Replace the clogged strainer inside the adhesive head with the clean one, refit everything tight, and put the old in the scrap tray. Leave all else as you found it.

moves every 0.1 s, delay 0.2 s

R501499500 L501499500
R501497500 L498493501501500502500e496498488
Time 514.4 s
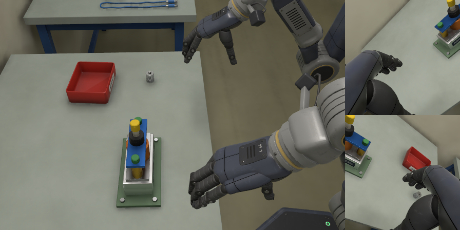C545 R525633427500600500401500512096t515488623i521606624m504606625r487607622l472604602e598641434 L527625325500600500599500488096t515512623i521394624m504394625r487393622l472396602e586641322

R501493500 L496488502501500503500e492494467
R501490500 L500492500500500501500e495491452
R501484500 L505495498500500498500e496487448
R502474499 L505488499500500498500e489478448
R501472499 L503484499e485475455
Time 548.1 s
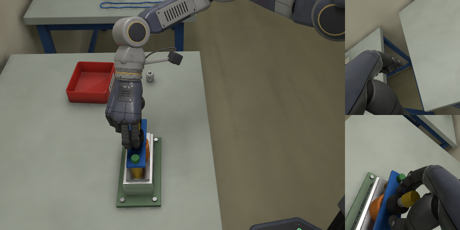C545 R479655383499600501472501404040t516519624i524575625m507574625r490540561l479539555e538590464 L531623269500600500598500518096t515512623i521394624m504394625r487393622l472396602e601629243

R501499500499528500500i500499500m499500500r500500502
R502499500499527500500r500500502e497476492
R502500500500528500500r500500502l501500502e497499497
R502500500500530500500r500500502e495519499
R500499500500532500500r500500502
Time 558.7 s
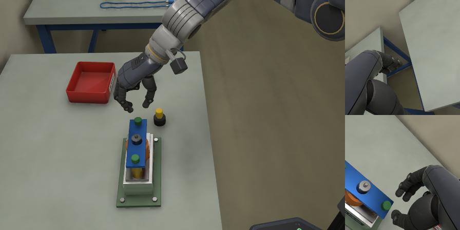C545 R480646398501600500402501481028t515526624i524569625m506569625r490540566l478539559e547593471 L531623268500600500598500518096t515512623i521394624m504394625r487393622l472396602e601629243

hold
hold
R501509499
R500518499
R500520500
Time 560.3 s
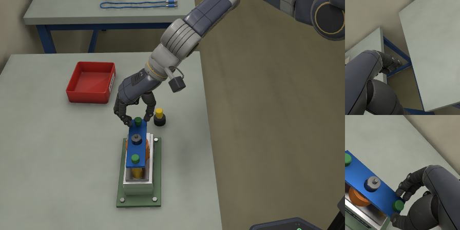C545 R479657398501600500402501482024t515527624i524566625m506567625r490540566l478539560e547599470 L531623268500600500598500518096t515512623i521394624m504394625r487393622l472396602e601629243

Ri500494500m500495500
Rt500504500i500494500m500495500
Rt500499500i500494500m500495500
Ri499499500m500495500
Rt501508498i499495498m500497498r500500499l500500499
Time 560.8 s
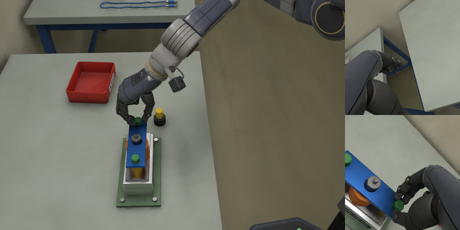C545 R479657398501600500402501482014t515531624i524560626m506561625r490540566l478539560e547599470 L531623268500600500598500518096t515512623i521394624m504394625r487393622l472396602e601629243

Rt502518494i498492496m500494496r500500497l501500497
Rt502521493i498489496m500492495
Rt501515495i498492497m500494497r500500497
Rt501514496r500500497l501501497
R501497500
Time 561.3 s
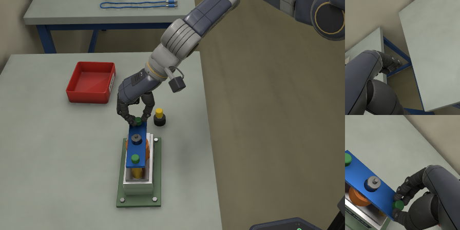C545 R479657398501600500402501482010t515533624i524558625m506559625r490540563l479539557e547599470 L531623268500600500598500518096t515512623i521394624m504394625r487393622l472396602e601629243

R501494500r500500497
R501493500t501515495i498491497m499493497r500500497l500500498
R501491500t502517494i498490496m499492496l500500498
R501490501r500501497l500500498
R501490500l500501498
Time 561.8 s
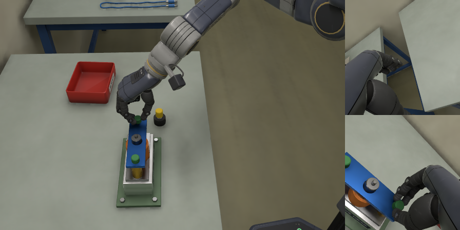C545 R479655398501600500402501481010t515533624i524558625m506559625r490540559l479540554e547598471 L531623268500600500598500518096t515512623i521394624m504394625r487393622l472396602e601629243

R501494500
hold
Rr499501499l500501499
hold
R499499501
R489499505r500502499
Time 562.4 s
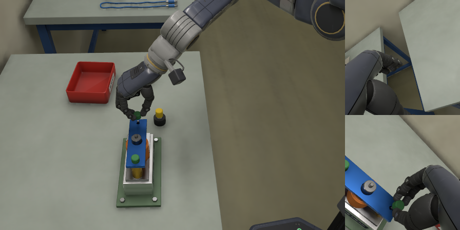C545 R479652398501600500402501482010t515533624i524557625m505559624r490541557l478541551e547596471 L531623268500600500598500518096t515512623i521394624m504394625r487393622l472396602e601629243

R478501509
R470509512e491503493
R466518514e489506491
R467527514501501501500t502518494i497489496e489514489
R470533512t502520492i497488495m500491496e488517487
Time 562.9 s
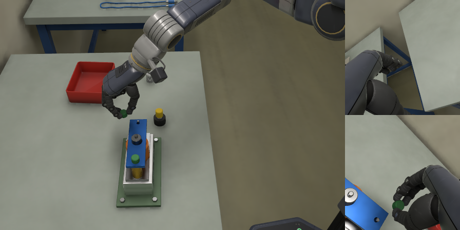C545 R466656403501600500402501481010t515533624i524557625m505559624r490543556l478542551e543598468 L531624268500600500598500518096t515512623i521394624m504394625r487393622l472396602e601629243

R472536511500501501500
R472536512
R473536511500501501500t502520493
R474535510e487517480
R479530509e489513482
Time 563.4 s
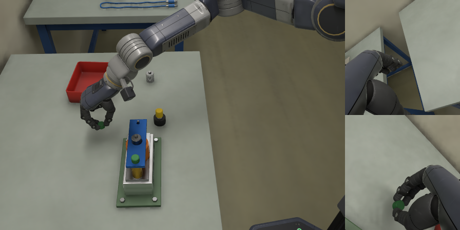C545 R450674408501600500401501483010t515533623i524557625m505559624r490543556l478542551e538606462 L531623268500600500598500518096t515512623i521394624m504394625r487393622l472396602e601629243

R486523507
R493516503
R498510501
R500504501
hold
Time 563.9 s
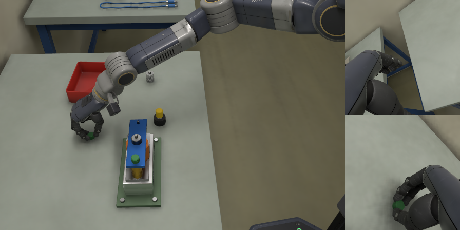C545 R441688412500600500401500484010t515533624i524557625m505559624r490543556l478542551e534614453 L531623268500600500598500518096t515512623i521394624m504394625r487393622l472396602e601629243

hold
Rt501511497i499494498m500496498
Rt501500500i500499500m500499500
Rt500499500i500502500m500502500
Rt500498500i500503500m500503500
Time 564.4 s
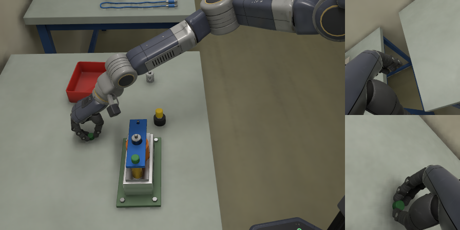C545 R441688412500600500401500484011t514532624i524557625m505559625r490543556l478542551e534614453 L531623268500600500598500518096t515512623i521394624m504394625r487393622l472396602e601629243

Rt500497500i500504500m500504500
Rt500492500i500510500m500508500r500499502l500499501
Ri499510500m500509500r500496503l501497503
Rm501507500r500499505l501498505
Rr500499504l500499504
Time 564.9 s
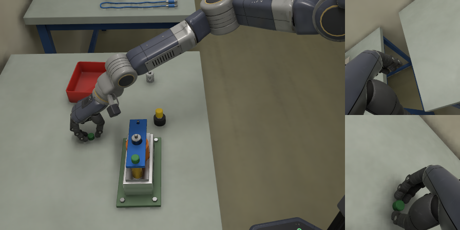C545 R441688412500600500401500484027t515525624i524567625m505567625r490542557l478541552e534614453 L531623268500600500598500518096t515512623i521394624m504394625r487393622l472396602e601629243

Rr500501505l500500503
R501492499r500499505l500501503
R502479498
R508468492500499500500r500500502l500500502
R517463482500497500500r500500501e502480511
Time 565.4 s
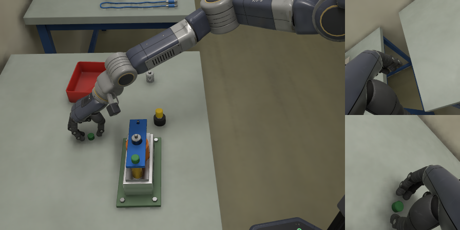C545 R442684411500600500401500484033t514523624i523570625m506571625r490540565l478540557e534612454 L531623268500600500598500518096t515512623i521394624m504394625r487393622l472396602e601629243

R524463474500495500500r500500501e503480511
R526466471500494500500l501500501e502482508
R526467470500493500500e500483505
R527468469500492499500l501500501e499484503
R528469469500492499500e497485500
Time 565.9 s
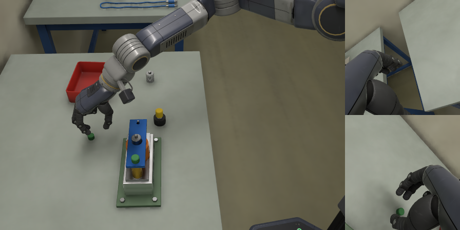C545 R453665398499600500403499474033t514523624i523570625m506571625r490540566l479540559e535602460 L531623268500600500598500518096t515512623i521394624m504394625r487393622l472396602e601629243

R528469469500493499500e497484500
R529472468500493499500e494484496
R530476465500493500500e493487494
R530483465500494500500e492491492
R528490468500496499500e490495489
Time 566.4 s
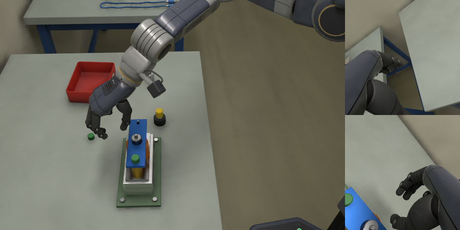C545 R468650382500600501407500462033t514523624i523570625m506571625r490540566l479539559e534595460 L531623268500600500598500518096t515512623i521394624m504394625r487393622l472396602e601629243

R522494475499497499500e491497489
R514496485
R507498493500500500500
R503499498
hold
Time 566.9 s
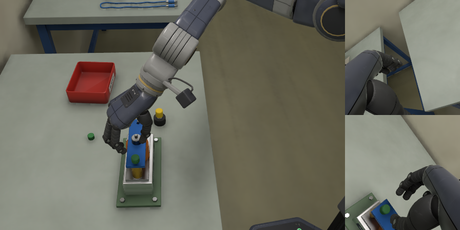C545 R479646368500600500410500457033t514523624i523570625m506571625r490540566l479539559e530592455 L531624268500600500598500518096t515512623i521394624m504394625r487393622l472396602e601629243

hold
hold
R501509500
R502518500499499500500
R502521501
R501519501
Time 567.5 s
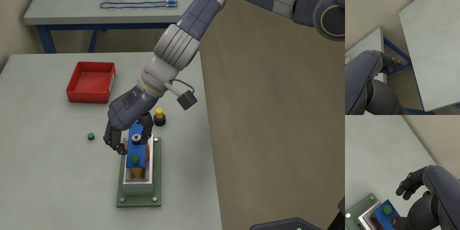C545 R480649368500600500410500457033t514523624i523570625m506571625r490540566l479539559e530594455 L531623268500600500598500518096t515512623i521394624m504394625r487393622l472396602e601629243

R501514501
R501510501e499502498
Re499499499
hold
hold
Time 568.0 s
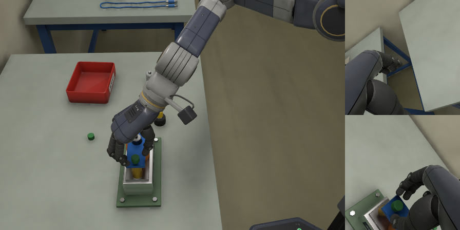C545 R480657368500600500410500456033t514523624i523570625m506571625r490540566l479539559e530598455 L531624268500600500598500518096t515512623i521394624m504394625r487393622l472396602e601629243

Rt501503500i500496500m500497500
R501500500t501504500i500495500m500496500
hold
Rt500503500i500495500m500496500
Rt500503500i500495500m500496500
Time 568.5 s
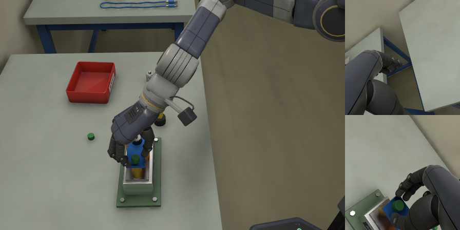C545 R480657368500600500410500456025t515526624i523566625m506567625r490540566l479539559e530598454 L531623268500600500598500518096t515512623i521394624m504394625r487393622l472396602e601629243

Rt500503500i500495500
Rt500503500i500495500m500496500
Rt500503500i500495500m500496500
Rt500503500i500495500m500496500
Rt500504500i500500499m500496500
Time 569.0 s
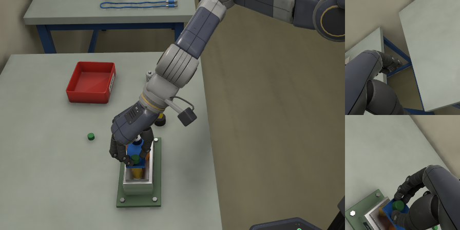C545 R480657368500600500410500456016t515530624i524560626m506561625r490540566l479539559e530598454 L531623268500600500598500518096t515512623i521394624m504394625r487393622l472396602e601629243

Rt500499500i500500499m500496500
Rt500507498i499494498m500498499r500500499l500500499
Rt501515495i498489497m500494497r500500497l500500497
Rt501516495
Rm499494497r500500497
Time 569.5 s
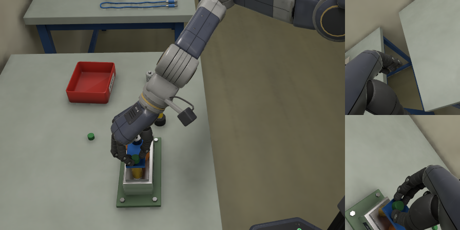C545 R480657368500600500410500456013t515531624i524558625m506559625r490540566l479539559e530598454 L531624268500600500598500518096t515512623i521394624m504394625r487393622l472396602e601629243

R501499501r500500497l501501498
R501497501l501501498
R501494501m500494497r500500497l501501498
R501493501t501516495i498490497m500493497r500500497l500500498
R501491501t501518494i498488496m500492496l500500498
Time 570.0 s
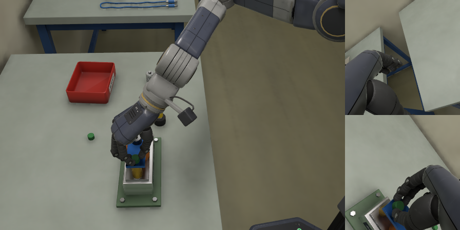C545 R480657368501600500410500456011t515532624i524558626m506559625r490540561l479541555e530598454 L531624268500600500598500518096t515512623i521394624m504394625r487393622l472396602e601629243

R501490501i498489496r500501497l500500498
R501490501t502519493l500501498
R501494500t503520493m500491496
hold
Rt503520493r499501499
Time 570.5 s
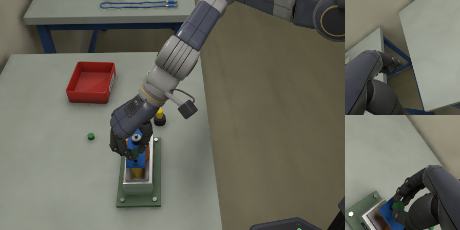C545 R480652368500600500410500456010t515533624i524556625m506559624r490541557l479541552e530596455 L531623268500600500598500518096t515512623i521394624m504394625r487393622l472396602e601629243

R501499501t503521493
R499499502
R490500509500501500500i497489496r500501499l500500499
R478501517500502500500
R469506523500503500500e502502502
R464513526500504500500e501503501
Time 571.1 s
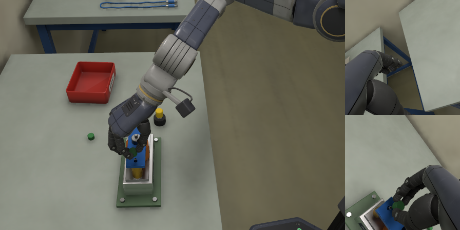C545 R478652369500600500410500457010t515533624i524556626m506559625r490542556l478542551e531596455 L531623268500600500598500518096t515512623i521394624m504394625r487393622l472396602e601629243

R464521527500504501500
R466527525500505501500
R469532523500505501500
R472535521500505501500
R475538518500505501500e495517487
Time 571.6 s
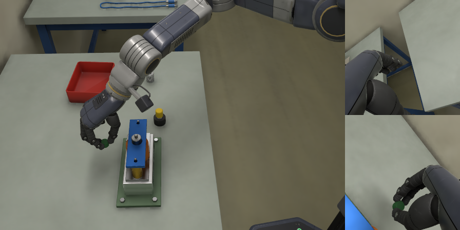C545 R456663384500600500406500465010t515533624i524557626m506559625r490542556l478542551e531602454 L531623268500600500598500518096t515512623i521394624m504394625r487393622l472396602e601629243

R477539516500504501500
R482535513500503501500
R487529510500503501500
R493519506
R498511502
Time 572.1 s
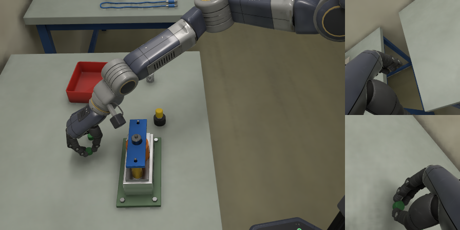C545 R443684393500600500404500472010t515533624i524557626m506559625r490542556l478542551e529612447 L531624268500600500598500518096t515512623i521394624m504394625r487393622l472396602e601629243

R500505501
hold
hold
hold
Rt501511497i499494498m500495498
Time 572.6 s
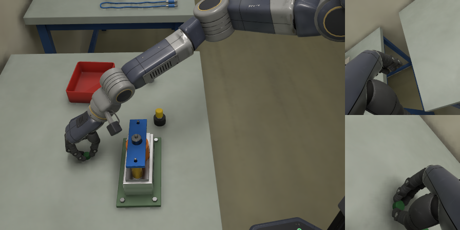C545 R442688394499600500404499473010t515533624i524557626m506559625r490542556l478542551e529614445 L532623268500600500598500518096t515512623i521394624m504394625r487393622l472396602e601629243

Rt500501500i500501500m500499500
Rt500499500i500502500m500502500
Rt500498500i500503500m500503500
Rt500497500i500504500m500504500
Rt500492500i500511500m500508500r500499502l500499501
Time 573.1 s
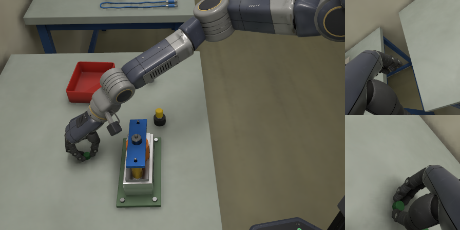C545 R441688394499600500404499473013t515531624i524558626m506560625r490542556l478542551e529614445 L531623268500600500598500518096t515512623i521394624m504394625r487393622l472396602e601629243

Rt500492500i500511500m500509501r500497503l501498505
R501499500t500495500r500498506l500499504
Rm500503500r500499504l501498504
Rr500500503l500499504
R502492500t500494500i500506500m500506500r500500502l501499504
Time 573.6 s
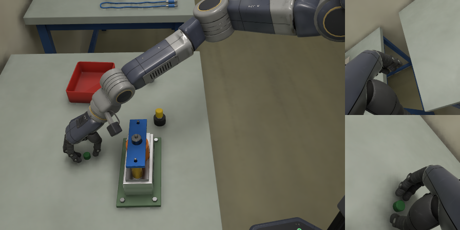C545 R442689394500600500404500473032t515523624i524570626m506570626r490540559l478540554e529614445 L531623268500600500598500518096t515512623i521394624m504394625r487393622l472396602e601629243

R503479500t500488500i500511499m500512500r500500502l500501503e498488505
R508467499500502500500t500489500r500500502l501500502e499481510
R516460496500504500500r500500502l500500501e502479514
R523458493500506499500r500500502e504478515
R527458492500507499500e504479513
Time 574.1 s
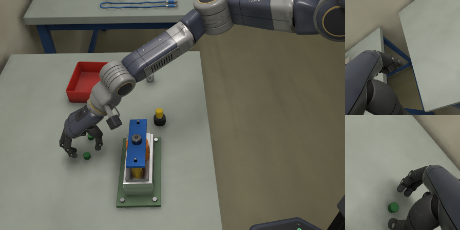C545 R444678393499600500403499475053t515513624i524581625m506581625r490540564l479539559e529607450 L531624268500600500598500518096t515512623i521394624m504394625r487393622l472396602e601629243

R529459492500507500500r500500501e505480512
R530461492500507500500e504478510
R533465490500508499500
R537469488500507499500
R539479489500506499500
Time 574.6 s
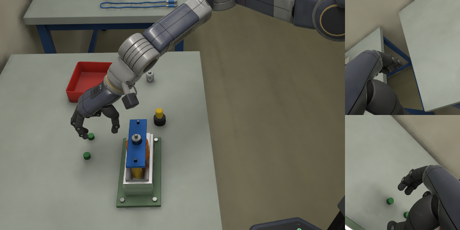C545 R459656389499600500401499488056t515511624i524582625m506582625r490540566l478539559e532596457 L531624268500600500598500518096t515512623i521394624m504394625r487393622l472396602e601629243

R538491489500505499500e501493502
R530499491500503499500
R519502495
R511502497
hold
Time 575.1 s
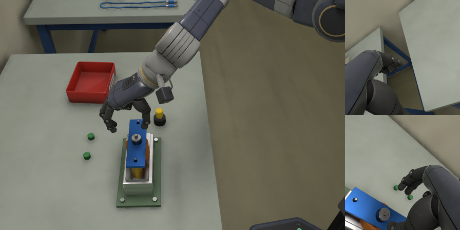C545 R478649384499600500400499497056t515511624i524582625m506582625r490540566l478539559e533593459 L531623268500600500598500518096t515512623i521394624m504394625r487393622l472396602e601629243

hold
hold
R501508499
R501518498
R501521499
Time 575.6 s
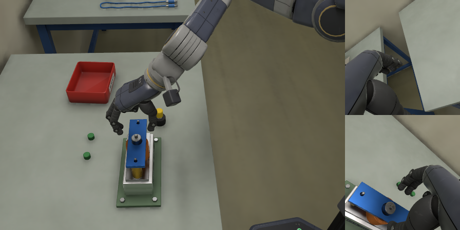C545 R479651383500600500400500497056t515511624i524582625m506582625r490540566l478539559e533594459 L531623268500600500598500518096t515512623i521394624m504394625r487393622l472396602e601629243

R501519500e499509497
R501514500e499504498
R501509500
R501505501
hold
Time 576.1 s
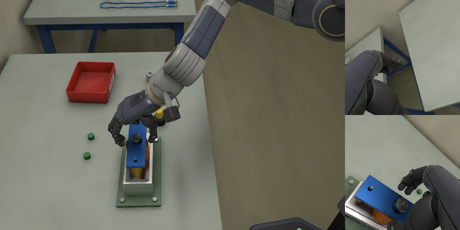C545 R479660383500600500400500497056t515511624i524582625m506582625r490540566l478539559e533598458 L531624268500600500598500518096t515512623i521394624m504394625r487393622l472396602e601629243

hold
Rt500504500i500496500m500496500
R501499500t500505500i500495500m500495500
Rt500505500i500495500m500495500
Rt500504500i500495500m500495500
Rt500504500m500495500
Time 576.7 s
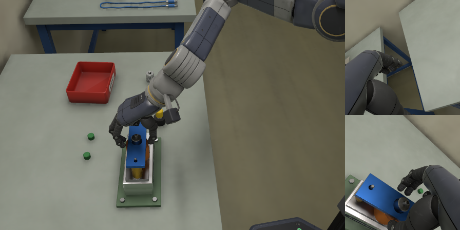C545 R479660383500600500400500497049t515515624i524578625m506579625r490540566l478539559e533599458 L531623268500600500598500518096t515512623i521394624m504394625r487393622l472396602e601629243

Rt500504500i500496500m500495500
Rt500500499i500496500m500495500
Rt500504499i499499500m500498499
Rt501513498i499496499m500495498r500501498l501501498
Rt502522496i499493499m500491497r500500497
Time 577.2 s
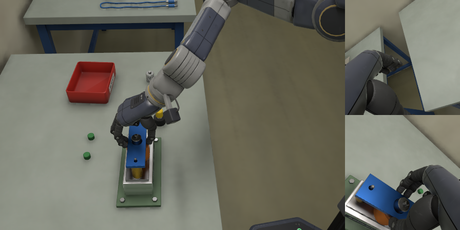C545 R479660383500600500400500497042t515517624i524573625m506574626r490540566l478539559e533599458 L531623268500600500598500518096t515512623i521394624m504394625r487393622l472396602e601629243

Rt502521496i499491499m500490497l501501497
Rt501521495i499489498m500488496r500500497
Rr500500497l500500498
Rl500500498
Rr500500497l500500498
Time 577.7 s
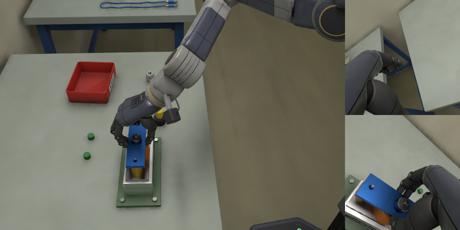C545 R479660383500600500400500497039t515520624i524573625m506574625r490540562l479540556e533599458 L531623268500600500598500518096t515512623i521394624m504394625r487393622l472396602e601629243

R501498500
R501493500r500501497l500501498
R501486500
R501478501
R501475501m499489497r499501499l500501498
R502484500
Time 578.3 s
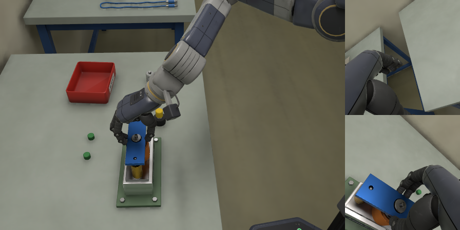C545 R479655383500600500400500497039t515520624i524573625m507573625r490541558l478541553e533596458 L531623268500600500598500518096t515512623i521394624m504394625r487393622l472396602e601629243

hold
Rr500501499
hold
R499498502
R491493506e500495500
R482490511e501492502
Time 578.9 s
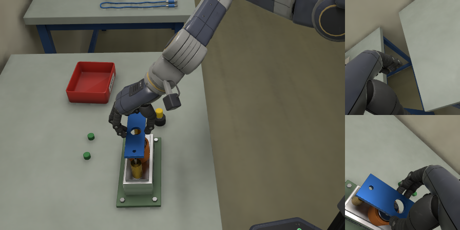C545 R479651383500600500400500497039t515520624i523573625m506573625r490542556l478542551e533594458 L531624268500600500598500518096t515512623i521394624m504394625r487393622l472396602e601629243

R474499516e501500501
R469512518e501507501
R468525519499501501500e499514497
R470534518e498519495
R471537517e497520493
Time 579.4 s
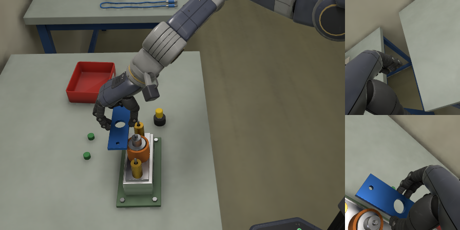C545 R466653390500600500400500497039t515520624i523573625m506573625r490542556l478542551e533596459 L531623268500600500598500518096t515512623i521394624m504394625r487393622l472396602e601629243

R470537517e495519490
R470538517
R471537517
R477533514
R483527510
